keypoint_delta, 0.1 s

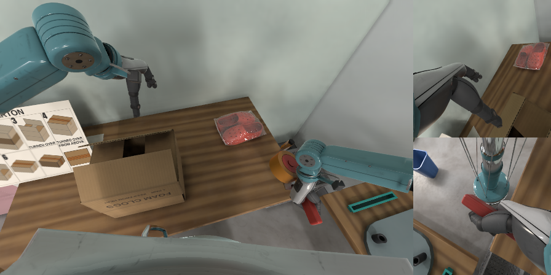R 370 609 154, 73 62 -27, -68 69 -25, 0, tips 55 66 98, 21 36 78, 6 39 66. L -170 314 365, 0 100 0, -17 0 -99, 96, tips 16 12 123, 21 -106 124, 4 -106 125. Base. Head 4 54. Camera 1497, 0 81 59, 100 0 0

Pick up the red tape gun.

R497482520479516481470521491t494515491i500498497m501502491 L500500500500501505498501496t500500500i500500500m500500500 B500500500 E499500
